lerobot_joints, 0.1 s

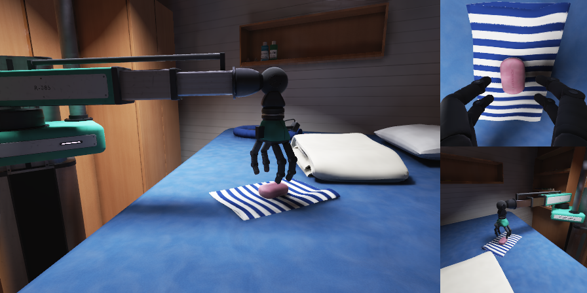R joints -53 126 126 0 -90 56, 493 582 68, 0 0 -100, 100 -6 0, 75, tips 18 -45 146, 18 45 146, -18 45 146, -18 -45 146. Torso joints 684. Camera 1011 84 298, -82 53 -21, 54 84 -2
{"j1.pos": -52.7, "j2.pos": 125.7, "j3.pos": 125.7, "j4.pos": -0.1, "j5.pos": -89.9, "j6.pos": 56.4, "grip.pos": 59, "thumb_x.pos": 18.5, "thumb_y.pos": -45.4, "thumb_z.pos": 146.3, "index_x.pos": 18.4, "index_y.pos": 45.3, "index_z.pos": 146.3, "middle_x.pos": -18.4, "middle_y.pos": 45.0, "middle_z.pos": 146.2, "ring_x.pos": -18.4, "ring_y.pos": -45.1, "ring_z.pos": 146.4, "t1.pos": 684.4}

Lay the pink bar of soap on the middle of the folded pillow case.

{"j1.pos": -52.7, "j2.pos": 125.7, "j3.pos": 125.7, "j4.pos": -0.1, "j5.pos": -89.9, "j6.pos": 56.4, "grip.pos": 60, "thumb_x.pos": 18.5, "thumb_y.pos": -45.6, "thumb_z.pos": 146.3, "index_x.pos": 18.4, "index_y.pos": 45.7, "index_z.pos": 146.3, "middle_x.pos": -18.4, "middle_y.pos": 45.4, "middle_z.pos": 146.2, "ring_x.pos": -18.4, "ring_y.pos": -45.5, "ring_z.pos": 146.4, "t1.pos": 712.5}
